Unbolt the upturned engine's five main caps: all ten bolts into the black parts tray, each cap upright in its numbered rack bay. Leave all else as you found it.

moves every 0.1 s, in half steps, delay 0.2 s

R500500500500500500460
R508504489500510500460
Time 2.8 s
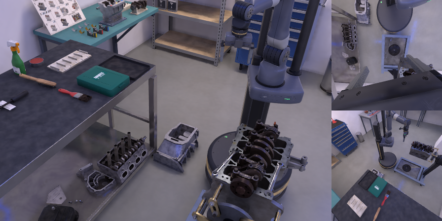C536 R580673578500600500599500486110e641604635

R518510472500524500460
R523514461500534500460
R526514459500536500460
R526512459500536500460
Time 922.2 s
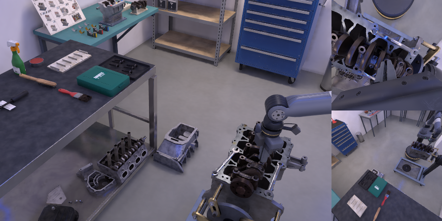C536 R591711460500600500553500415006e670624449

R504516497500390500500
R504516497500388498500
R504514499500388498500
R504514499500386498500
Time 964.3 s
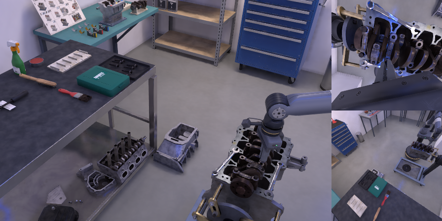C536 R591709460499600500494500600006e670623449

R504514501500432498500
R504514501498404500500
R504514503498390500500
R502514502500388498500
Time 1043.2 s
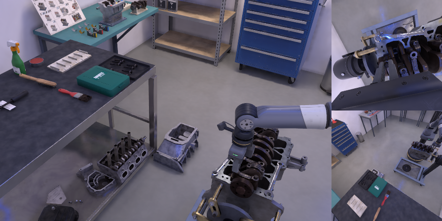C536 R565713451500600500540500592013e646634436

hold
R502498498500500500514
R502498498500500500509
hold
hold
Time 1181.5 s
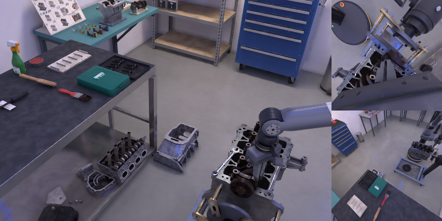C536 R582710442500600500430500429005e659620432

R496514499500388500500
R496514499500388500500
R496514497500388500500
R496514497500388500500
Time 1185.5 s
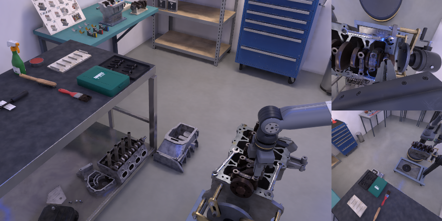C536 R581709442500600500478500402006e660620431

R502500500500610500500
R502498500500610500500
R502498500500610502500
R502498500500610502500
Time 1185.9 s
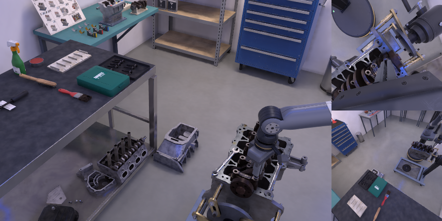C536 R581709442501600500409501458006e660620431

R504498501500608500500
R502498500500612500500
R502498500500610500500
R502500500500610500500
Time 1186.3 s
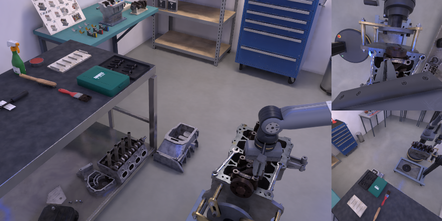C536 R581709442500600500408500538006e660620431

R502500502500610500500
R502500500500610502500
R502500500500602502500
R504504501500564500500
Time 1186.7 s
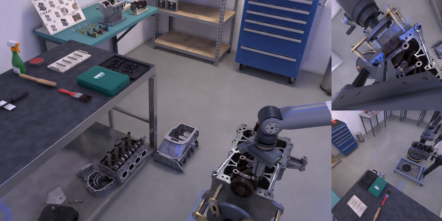C536 R581709442500600500465500594006e660620432

R504508503
R502512502
R502514500
R502514500
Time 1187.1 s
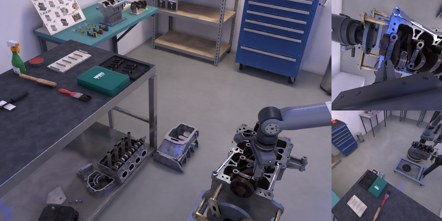C536 R581710442500600500493500600006e659620432

hold
hold
R502516500500484500500
R502516500500464500500
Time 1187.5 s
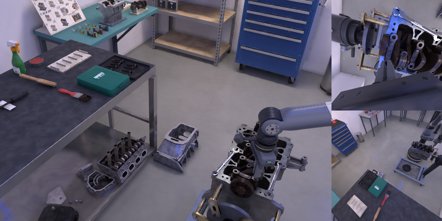C536 R581710442500600500493500600006e659620432

R502514500500432498500
R502514500500404498500
R502514500500390500500
R500514502500388500500
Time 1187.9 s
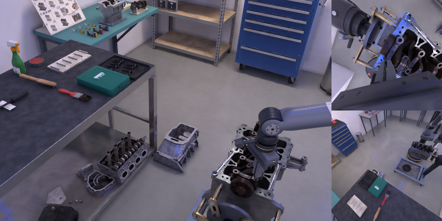C536 R581710442500600500449500586006e659620432

R500514502500388500500
R500514502500388500500
R498514502500386500500
R498514502500388500500
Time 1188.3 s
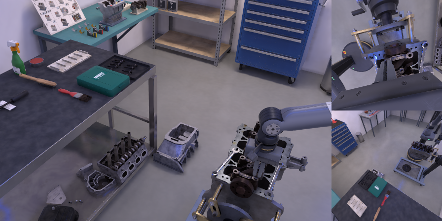C536 R582710442500600500402500522006e660620432

R498514502500388500500
R496514499500388500500
R496514499500388500500
R496514499500388500500
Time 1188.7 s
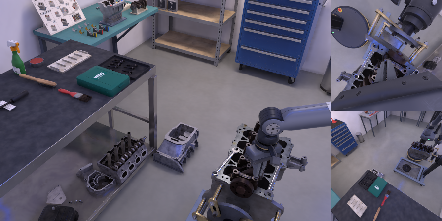C536 R582710442500600500423500436006e659620432

R496514497500388500500
R496512497500388500500
R496512497498386500500
R498512498498388500500
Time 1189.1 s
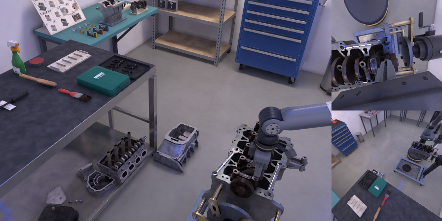C536 R582710442500600501484501401005e659620432

R498512498500390500500
R498514498500386500500
R499514496498388500500
R499514496498388500500
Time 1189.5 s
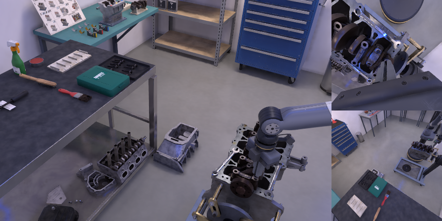C536 R582710442500600501562500422005e659620432

R499514496500388500500
R499514496500386500500
R501514496498388500500
R501514496498388500500
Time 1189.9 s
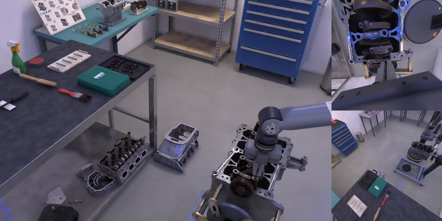C536 R581710442500600501600500492005e659620432

R500514498500388500500
R502514498500388500500
R502514498498390500500
R502514498498396498500
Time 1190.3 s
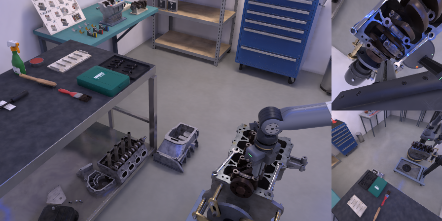C536 R581710442499600501574500567005e659620432

R502514498500432498500
R502514498500474500500
hold
R502514500
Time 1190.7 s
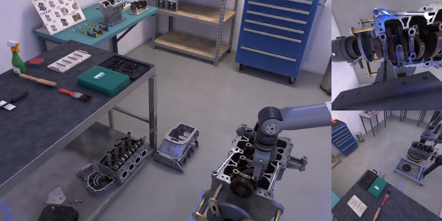C536 R581710442500600500533500594005e659620432

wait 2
R502500500
R502490500500502498500
R502488500500514500500
R502492500500532502500
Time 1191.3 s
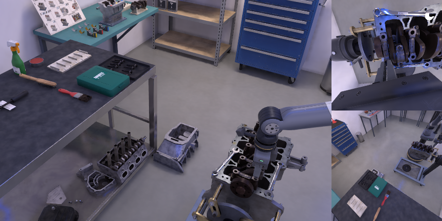C536 R581709442500600500535500594006e660620432

R502498500500566500500
R502498500500594500500
R502498500500606500500
R502498500500610500500
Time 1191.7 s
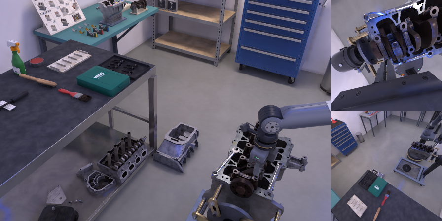C536 R581708442500600500578500562006e660620432

R502500500500610500500
R502500500500610500500
R502500500500608500500
R502500500500610500500
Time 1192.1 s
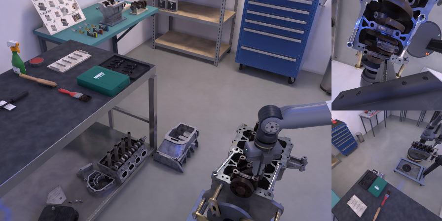C536 R581709442500600500600500495006e660620432

R504500501500610500500
R504498501500610500500
R502498500500608500500
R502500500500610500500
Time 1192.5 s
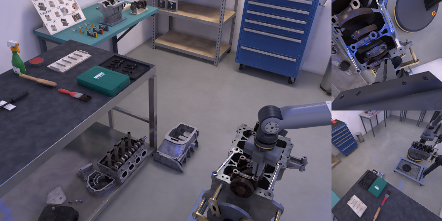C536 R581709442500600500564500423006e660620432

R502500500500610500500
R504500501500608500500
R504498501500608500500
R502498500500608500500
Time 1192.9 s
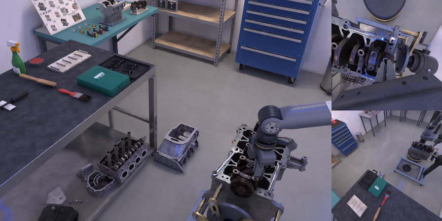C536 R581709442500600500479500402006e660620432

R502498502500610500500
R502498502500610500500
R502498500500612502500
R502500500500610500500
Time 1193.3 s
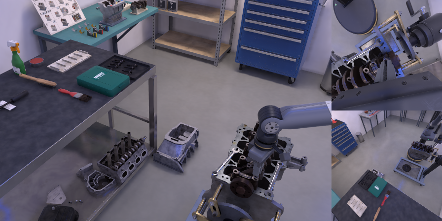C536 R581709442501600500420500441006e660620432

R502500500500610500500
R502498500500608500500
R504498501500608500500
R504498501500610500500
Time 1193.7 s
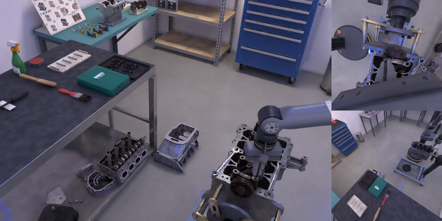C536 R581709442500600500402500518006e660620432

R504498501502610500500
R502498500502612500500
R502498500500610500500
R502498502500602502500
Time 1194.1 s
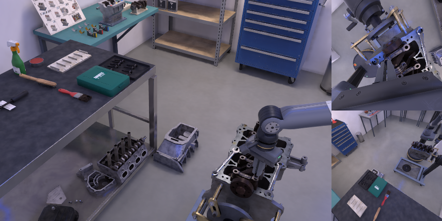C536 R581709442500600500447500585006e660620431

R502502500500562502500
R502508500500524500500
R502514500
R502514500
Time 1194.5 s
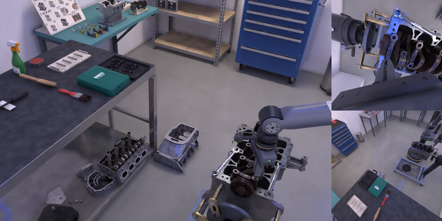C536 R581710442500600500493500600006e660620432

R504512501
hold
hold
R504514501500484498500
R504514501500462498500
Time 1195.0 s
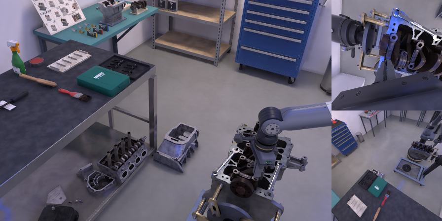C536 R581710442499600500493500600006e659620431

R502514500498432500500
R502514500498404500500
R502514502500392498500
R502514502500390498500
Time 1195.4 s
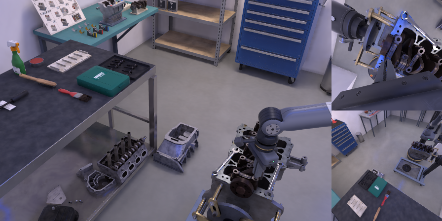C536 R581710442499600500458500591006e660620432

R500514502500388500500
R500514502498388500500
R498514502500388500500
R498514502500388500500
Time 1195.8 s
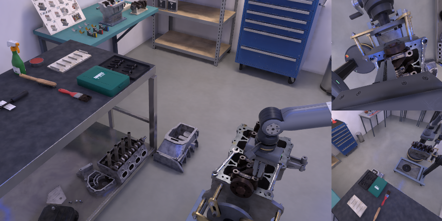C536 R582710442500600500402500522005e660620432

R498514502500390500500
R496514501500388500500
R496514501500388500500
R496514499500386500500
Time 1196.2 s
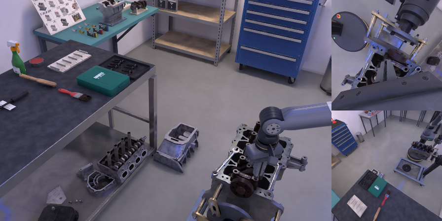C536 R582710442500600500412500453005e660620432

R496514499500388500500
R496514497500388500500
R496514497500388500500
R497514496500388500500
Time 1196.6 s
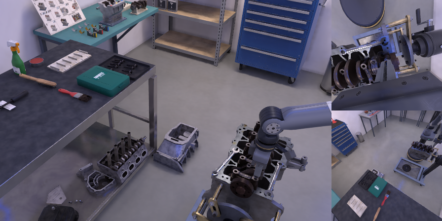C536 R582710442500600500485500401005e660620432

R497514496500388500500
R497514496500388500500
R499514494498388500500
R499514494498388500500
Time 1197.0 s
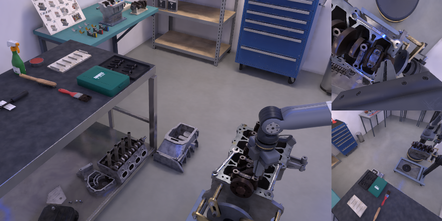C536 R582710443500600501562501421005e660620432

R499514494498388500500
R501514494500386500500
R501514494500388500500
R503512494498388500500
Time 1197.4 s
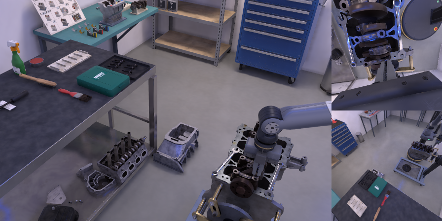C536 R581710443500600501600500492005e659620432

R503512494498388498500
R505512495500386498500
R504512497498390500500
R504512497498398500500
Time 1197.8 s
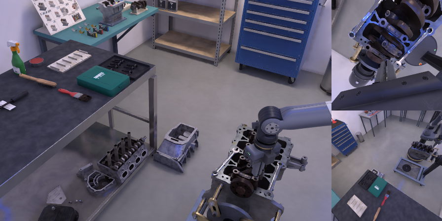C536 R581710442500600501580500560006e659620431

R504512499500434498500
hold
R504512499498494500500
hold
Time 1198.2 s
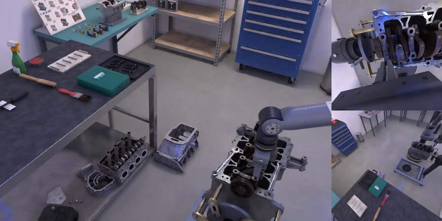C536 R581710442500600501533499594006e659620431

hold
R504500501
R504490501498502498500
R502488500500516500500
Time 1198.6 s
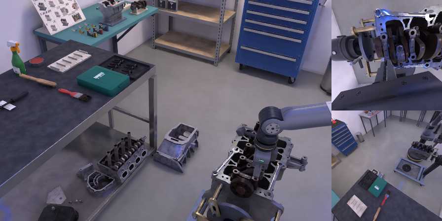C536 R581710442499600500533500595006e660620432

R502494500500534500500
R502498500500566500500
R502500500500594500500
R502498500500606500500
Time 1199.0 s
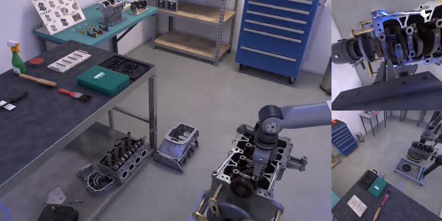C536 R581708442500600500550500587006e660620432

R502500500500610500500
R502500500500610500500
R504500501500610500500
R504498501500608500500
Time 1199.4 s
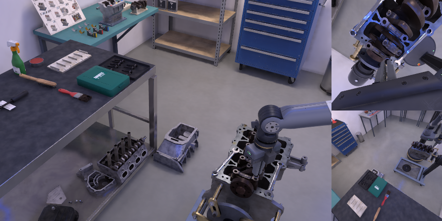C536 R581708442500600500597500525006e660620432

R504498501500610500500
R502498500500610500500
R502498500500608500500
R504498501500610500500
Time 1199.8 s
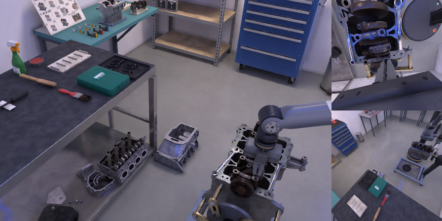C536 R581708442500600500585500447006e660620432

R504498501500610500500
R502498500500610500500
R502498500500610500500
R502500500500610500500
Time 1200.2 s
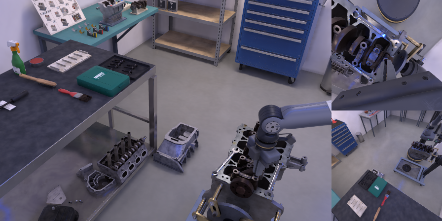C536 R581708442500600500519500402006e660620431

R502500502500610500500
R502500502500610500500
R504498503500610500500
R504498501500610500500
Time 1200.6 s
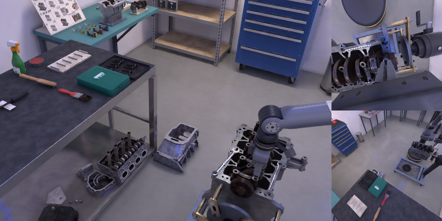C536 R581708442500600500433500426006e660620432

R502498500500610500500
R502498500500610500500
R502500500502610500500
R502500500502608500500
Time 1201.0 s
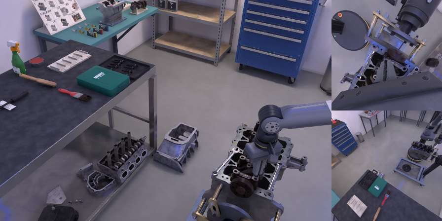C536 R581708442501600500401500488006e660620432

R502498500500608502500
R502498500500610502500
R504498501500612500500
R502498500500610500500
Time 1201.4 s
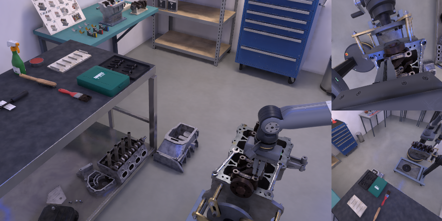C536 R581708442500600500423500564006e660620431

R502498502500602500500
R502504502500564500500
R502510500500524500500
R502514500
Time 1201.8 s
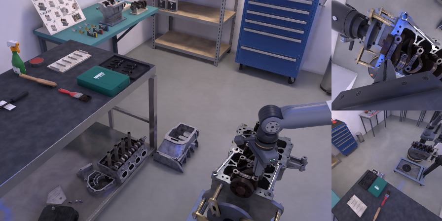C536 R581708442500600500489500599006e660620432

R502514500
R502514500
R502514500500500500500
hold
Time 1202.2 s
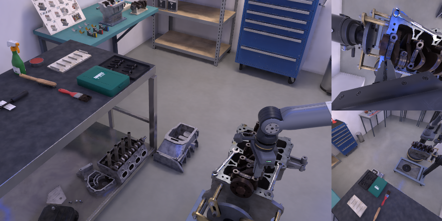C536 R581710442500600500493500600006e659620432

hold
R502514500500484498500
R502514500500462498500
R502514500498432500500
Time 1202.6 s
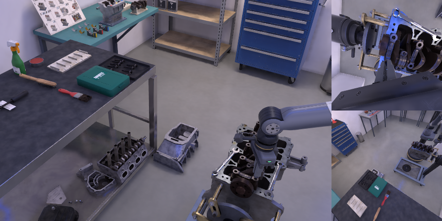C536 R581710442500600501492499600006e659620431

R502514500498404500500
R502514502500390500500
R502514502500388500500
R500514502500390498500
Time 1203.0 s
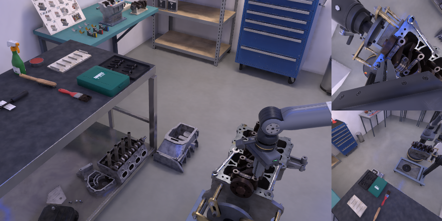C536 R581710442499600500433499574006e660620431

R500514502500388498500
R500514502498388500500
R498514500498388500500
R498514500500388500500
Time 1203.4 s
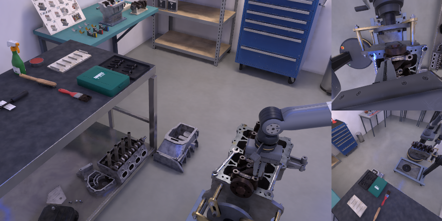C536 R582710442500600500401500512005e660620432

R498514500500388500500
R498514500500388500500
R496514499500388500500
R496514497500388500500
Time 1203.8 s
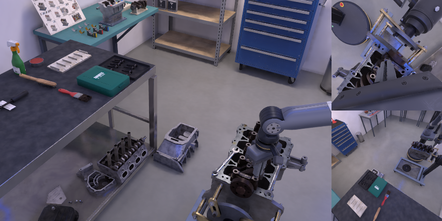C536 R582709442500600500424500435005e660620432

R496514497500388500500
R496514497500388500500
R497514496500386500500
R497514496500388500500
